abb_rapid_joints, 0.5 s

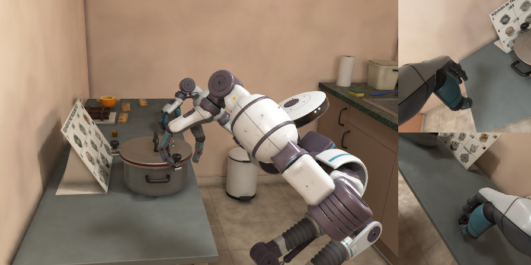R joints -4 60 91 98 93 -99 -29, 372 -800 28, 0 0 -100, 98 17 0, 25, tips 22 36 153, 34 82 154, 9 83 154. L joints 155 44 -68 108 89 -97 50, 701 117 278, 0 0 -100, -97 26 0, 55, tips 21 -20 153, 33 -96 154, 9 -96 154. Torso joints 158. Base. Camera 1144 1121 762, -41 -84 -34, -90 43 4
T_ROB_R: MoveAbsJ [-4.0,59.7,90.8,98.4,93.0,-99.4,-29.3], vmax, fine, tool0;
T_ROB_R: g_MoveTo 25.4;
T_ROB_R: Set_thumb [21.8,36.3,152.7];
T_ROB_R: Set_index [33.7,81.6,154.2];
T_ROB_R: Set_middle [8.8,82.7,154.0];
T_ROB_L: MoveAbsJ [154.9,44.4,-67.6,107.6,88.8,-97.2,49.5], vmax, fine, tool0;
T_ROB_L: g_MoveTo 55.4;
T_ROB_L: Set_thumb [21.0,-20.0,153.2];
T_ROB_L: Set_index [33.4,-95.5,154.3];
T_ROB_L: Set_middle [9.3,-96.0,154.3];
Set_torso [158.1];
Set_base [0.0,0.0,0.0];

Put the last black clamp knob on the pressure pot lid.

T_ROB_R: MoveAbsJ [-4.2,66.5,96.9,96.5,97.0,-105.9,-26.7], vmax, fine, tool0;
T_ROB_R: g_MoveTo 10.7;
T_ROB_R: Set_thumb [23.9,57.1,146.7];
T_ROB_R: Set_index [31.8,70.1,151.4];
T_ROB_R: Set_middle [8.0,71.0,150.3];
T_ROB_L: MoveAbsJ [154.9,44.4,-67.6,107.6,88.7,-97.2,49.5], vmax, fine, tool0;
T_ROB_L: g_MoveTo 55.5;
T_ROB_L: Set_thumb [21.1,-19.7,153.2];
T_ROB_L: Set_index [33.4,-95.6,154.3];
T_ROB_L: Set_middle [9.3,-96.1,154.3];
Set_base [0.1,0.0,0.0];
